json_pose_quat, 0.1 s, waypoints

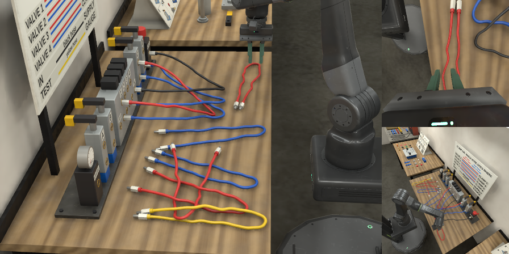R 364 -310 86, 1 15 -99, 100 -1 0, 26. Base. Camera 302 1563 1025, 13 -83 -54, -99 -13 -5
{"arm": {"position": [0.364, -0.310, 0.086], "rotation": [0.050, -0.707, -0.703, -0.054], "gripper": 0.026}, "base": [0.000, 0.000, 0.000]}

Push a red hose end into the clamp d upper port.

{"arm": {"position": [0.385, -0.213, 0.091], "rotation": [0.123, -0.714, -0.677, -0.132]}}
